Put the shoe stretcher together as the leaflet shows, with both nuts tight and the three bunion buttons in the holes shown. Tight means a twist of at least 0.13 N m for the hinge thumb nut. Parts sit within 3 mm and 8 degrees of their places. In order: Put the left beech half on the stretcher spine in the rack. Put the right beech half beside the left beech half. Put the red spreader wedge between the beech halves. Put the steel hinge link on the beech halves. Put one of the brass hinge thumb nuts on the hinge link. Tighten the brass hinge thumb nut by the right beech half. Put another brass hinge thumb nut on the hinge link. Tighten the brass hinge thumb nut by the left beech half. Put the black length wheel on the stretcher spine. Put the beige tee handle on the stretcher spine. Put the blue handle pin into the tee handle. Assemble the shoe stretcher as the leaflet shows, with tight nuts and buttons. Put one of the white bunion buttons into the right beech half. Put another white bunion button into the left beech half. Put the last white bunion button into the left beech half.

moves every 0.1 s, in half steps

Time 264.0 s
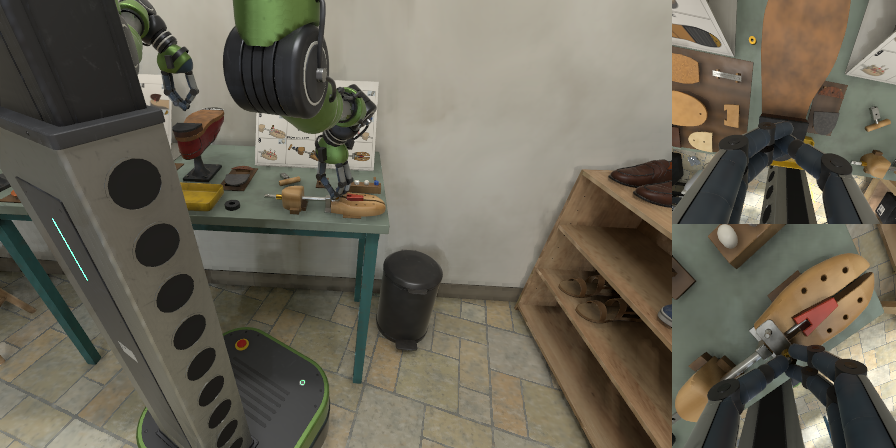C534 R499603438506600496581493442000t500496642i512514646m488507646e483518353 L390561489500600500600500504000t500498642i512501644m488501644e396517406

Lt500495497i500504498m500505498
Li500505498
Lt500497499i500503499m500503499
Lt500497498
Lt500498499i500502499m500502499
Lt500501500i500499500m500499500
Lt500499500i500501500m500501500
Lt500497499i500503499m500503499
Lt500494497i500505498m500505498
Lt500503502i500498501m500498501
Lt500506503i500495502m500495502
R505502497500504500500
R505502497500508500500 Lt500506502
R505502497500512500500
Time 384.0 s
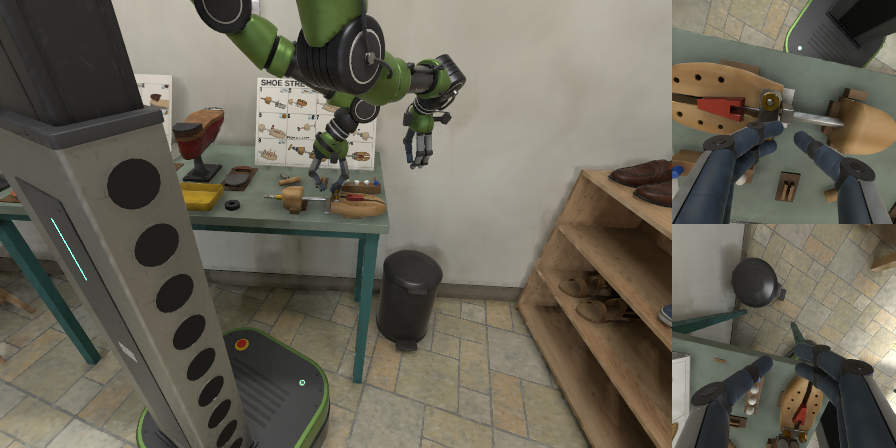C534 R555588458501600501529500404023t500479646i512519646m488519646e502516380 L496603445497600500401497490014t500519646i512491644m488485645e447500432

L534498502501428493500m500467506
L534498506502428495500
L535498508502428495500m500466506
L534498511502428495500m500466505
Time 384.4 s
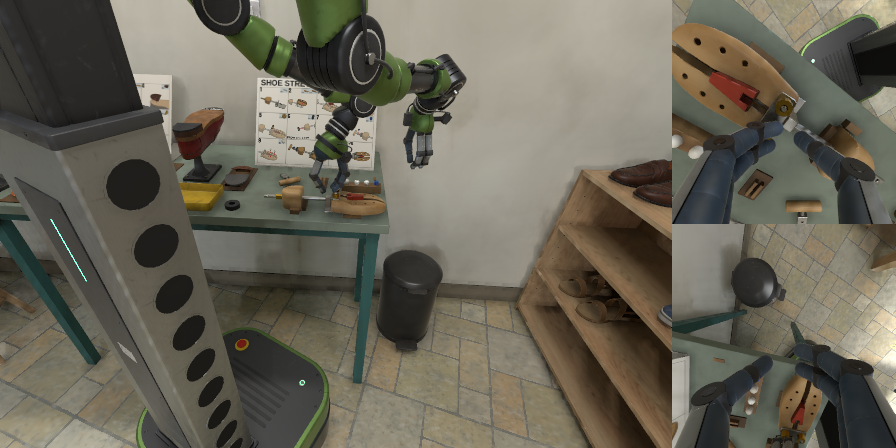C534 R555588458501600501529500404023t500479646i512519646m488519646e502516380 L497603444497600500414498449015t500519646i512491644m488483647e445501435

L534500511502428495500
L509504505498430501500i500489500m500507498
L499500498497448499500i500528499m500524496
L493498494499472498500i500536498m500526496
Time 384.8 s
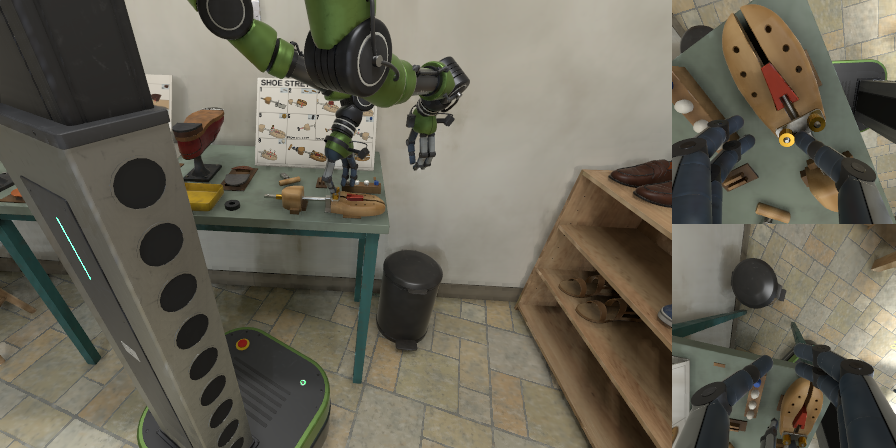C534 R557589459501600501529500404023t500479646i512519646m488519646e502516380 L502603446499600500442499419043t500520645i512454649m488466650e442503437

Li500527497
Li500514498m500507498
Li500506499m500503499
hold
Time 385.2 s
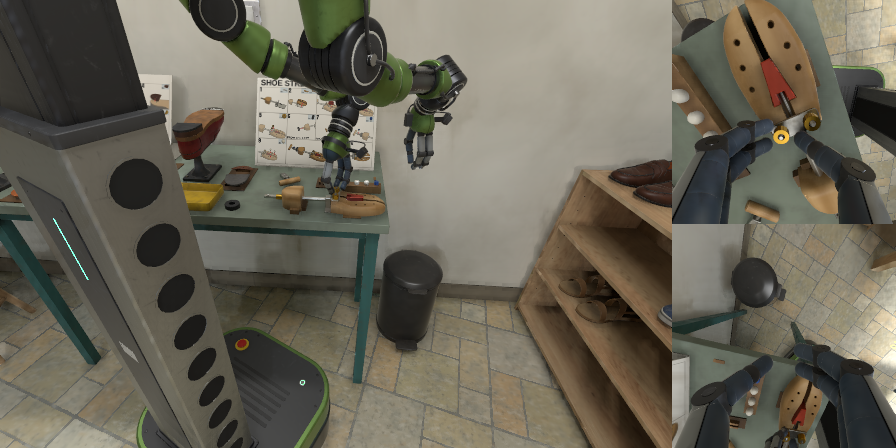C534 R556588458501600501529500404023t500479646i512519646m488519646e502516380 L501603445500600500445500416021t500520645i512481647m488481647e441503437

hold
Lt500495500i500505500m500505500
hold
Lt500495500i500505500m500505500
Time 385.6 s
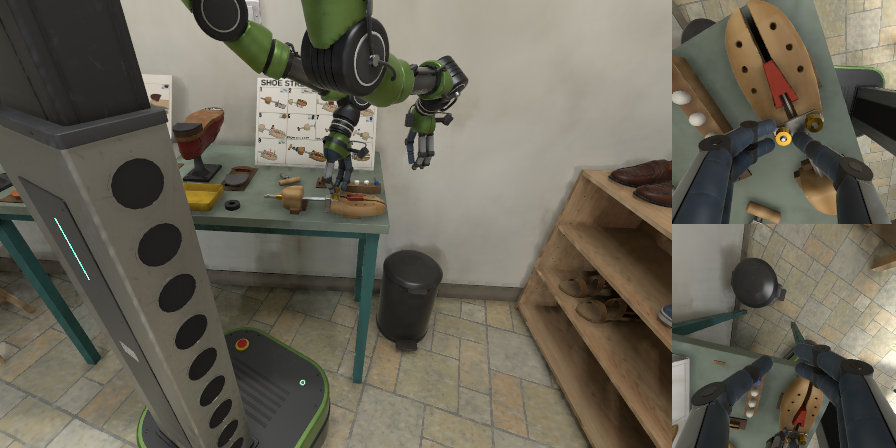C534 R556589459501600501529500404023t500479646i512519646m488519646e502516380 L501603445499600500445499416015t500517646i512484647m488484647e441503437

Lt500495500i500505500m500505500
Lt500497499i500503499m500502499
L498498501t500495497i500504498m500504498
Lt500493497i500505498m500505498
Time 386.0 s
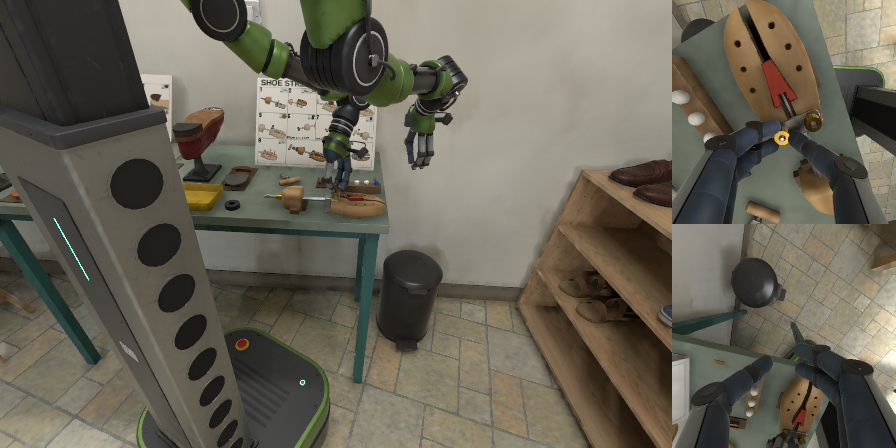C534 R556589459501600501529500404023t500479646i512519646m488519646e502516380 L501603445499600500445499416008t500513645i512488646m488488646e441503437

Lt500496499i500503499m500503499
L498498501500506500500m500502500
L498498501500524500500t500495499m500502500
L496498502500540500500t500494498i500503499m500503499
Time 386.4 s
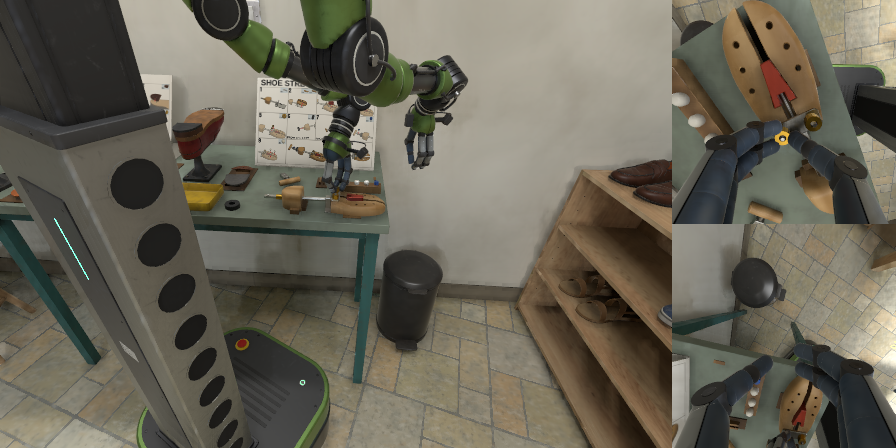C534 R556589459501600501529500404023t500479646i512519646m488519646e502516380 L501603445499600500441499419006t500513645i512490646m488489646e442502437

L496498502500550500500t500493497m500504499
L496498502500554500500i500504499
L498498501500554500500t500492497m500505499
L496498502502554499500i500504499m500505498
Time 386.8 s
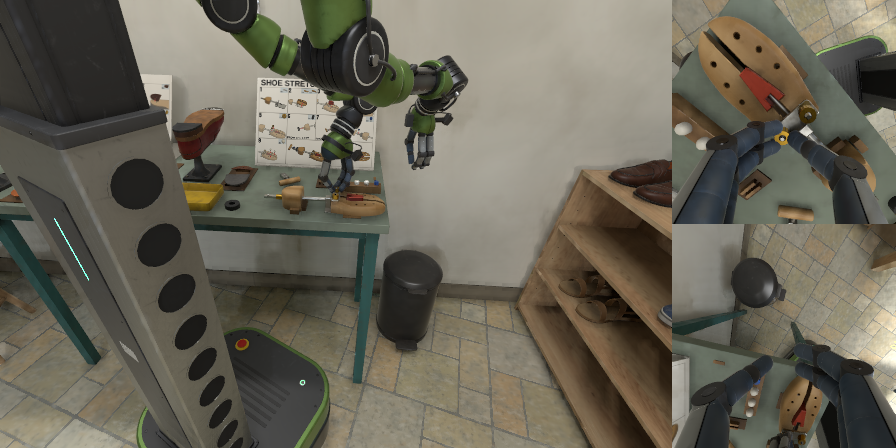C534 R556589459501600501529500404023t500479646i512519646m488519646e502516380 L501603445499600500419499442005t500512645i512490646m488490646e447499436

L496498502502554499500
L496498502500554500500
L498498501500554500500
L498498501500554500500
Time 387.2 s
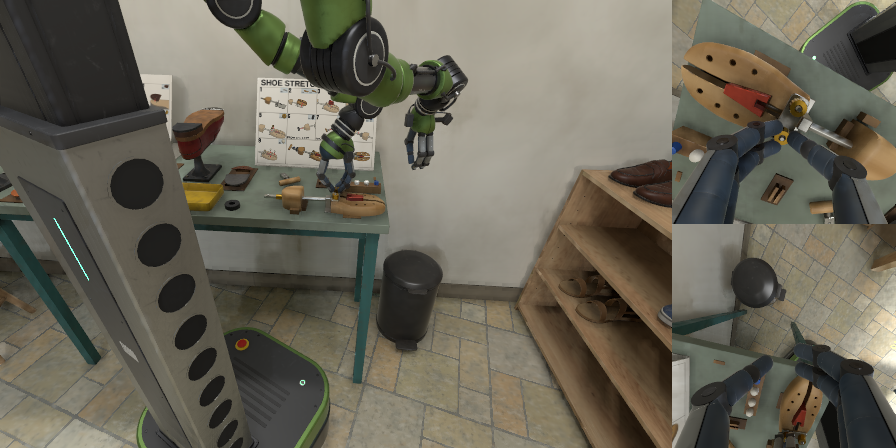C534 R556589459501600501529500404023t500479646i512519646m488519646e502516380 L501603446499600500404499472005t500512645i512490646m488490646e450497434

L498498501502554499500
L498498501502554499500
L497498499500552500500
L497498499500552500500
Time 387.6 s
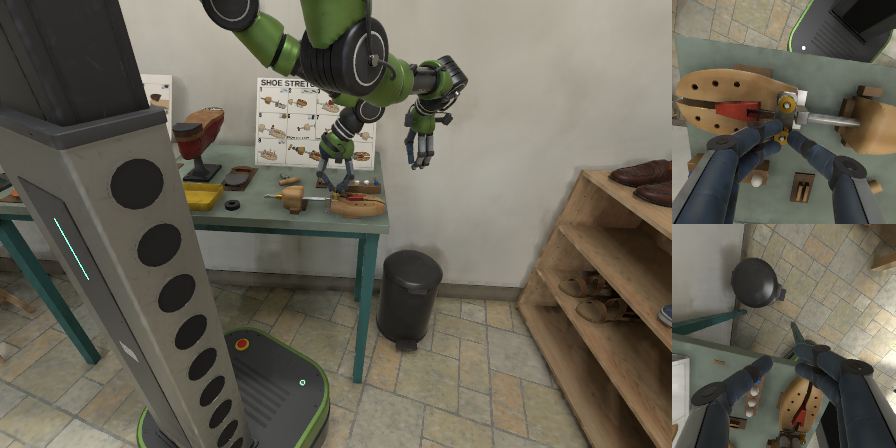C534 R556589459501600501529500404023t500479646i512519646m488519646e502516380 L501603446500600500400500505005t500512645i512490646m488490646e449499431

L497498499500554500500t500494498i500503499m500503499
L497498499502554499500t500495498i500502499m500502499
L497498499502554499500m500503499
L497498499502546499500
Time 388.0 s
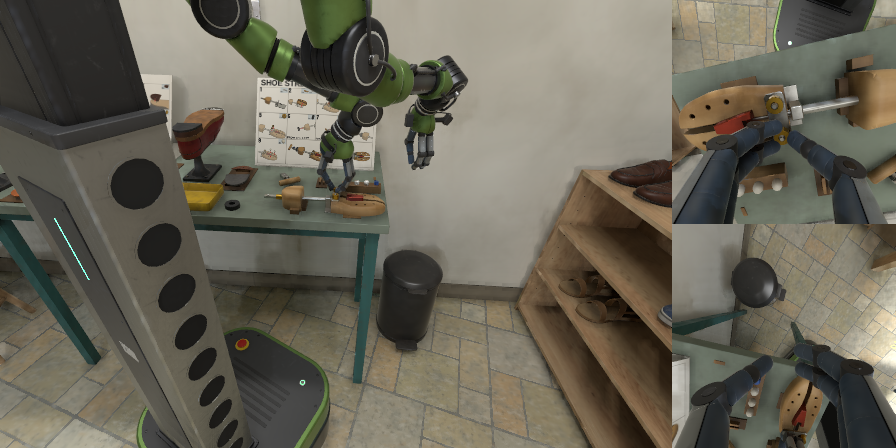C534 R556589459501600501529500404023t500479646i512519646m488519646e502516380 L501603446500600500407500537005t500512645i512490646m488490646e444502428

L497498499500528500500m500503499
L497498499500512500500
hold
hold
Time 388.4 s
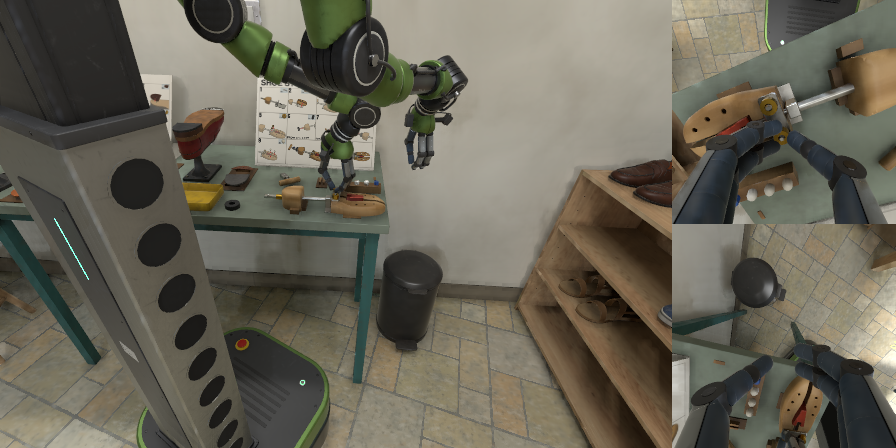C534 R556589459501600501529500404023t500479646i512519646m488519646e502516380 L501603446499600500413499549005t500512645i512489646m488489646e443503427

hold
hold
hold
L496498495
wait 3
Lt500497499m500503499
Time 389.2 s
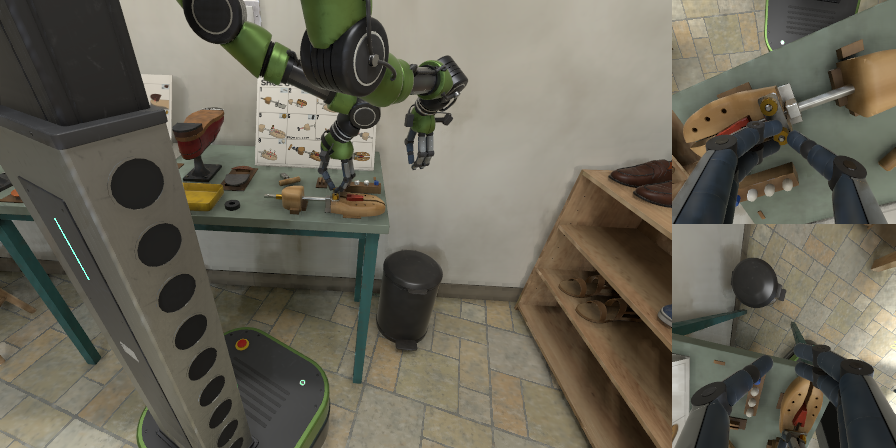C534 R556589459501600501529500404023t500479646i512519646m488519646e502516380 L501603446500600500413499549007t500513645i512489646m488489646e442503427

Lt500499500i500501500m500501500
Lt500501500i500499500m500499500
Lt500503500i500497500m500497500
Lt500504500i500496500m500496500
Lt500505500i500495500m500495500
L496498500i500495500m500495500
Lm500495500
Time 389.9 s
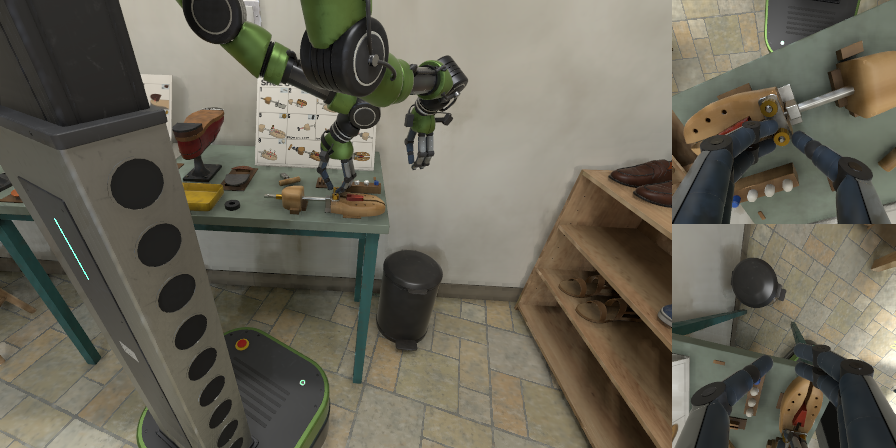C534 R556589459501600501529500404023t500479646i512519646m488519646e502516380 L501603445499600500413499549016t500518645i512485646m488484647e442504427

Lm500498500
Lt500501500
L497498499500492500500
L497498499500470500500
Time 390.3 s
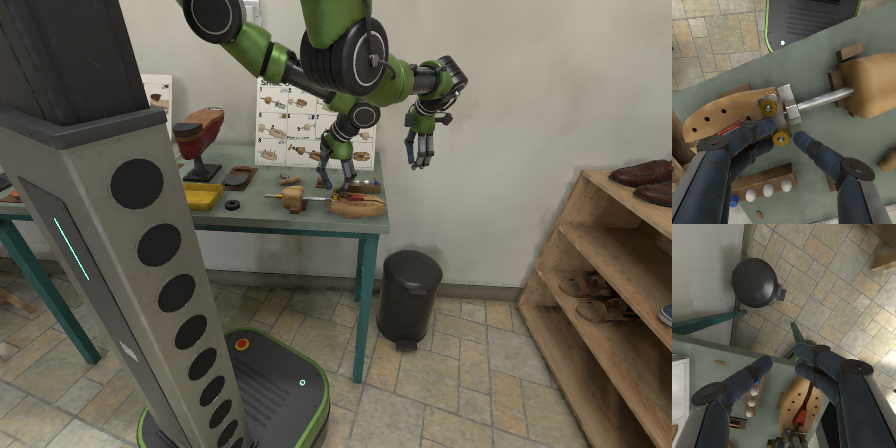C534 R556589459501600501529500404023t500479646i512519646m488519646e502516380 L500603445499600500411499546020t500519645i512483646m488481647e442504427

L497498499500448500500
L499496498500434500500
L499496498500432500500
L497498499500432500500
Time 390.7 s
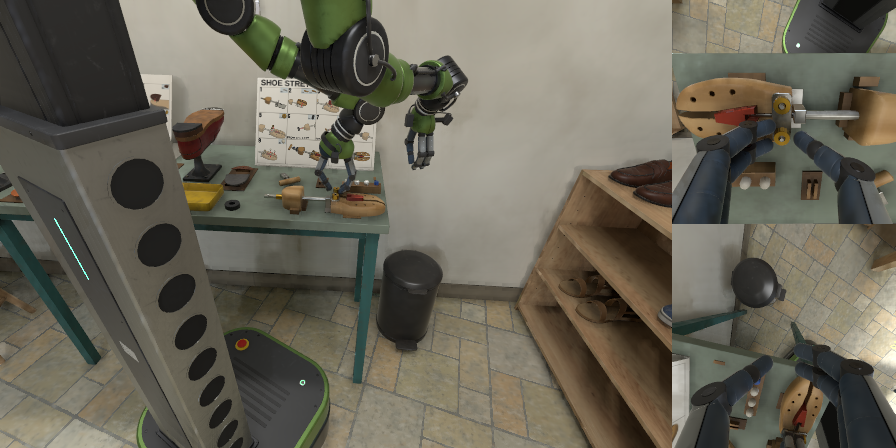C534 R556589459501600501529500404023t500479646i512519646m488519646e502516380 L501603445500600500400499509020t500519645i512483646m488482647e447500430

L497498499500432500500
L497498499499430498500
L497496497499432498500
L495498498500432500500
